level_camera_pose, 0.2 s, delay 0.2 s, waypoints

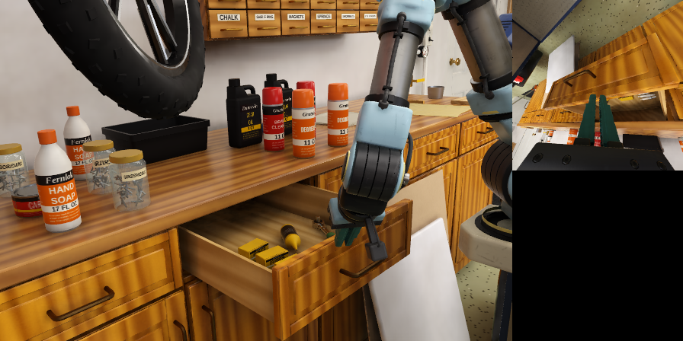R 142 361 739, -3 74 67, -100 2 -6, 6. Camera 516, -1 29 96, 100 5 0
R536590435497574567400502494006

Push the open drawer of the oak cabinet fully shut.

R534598431495574567400501492000
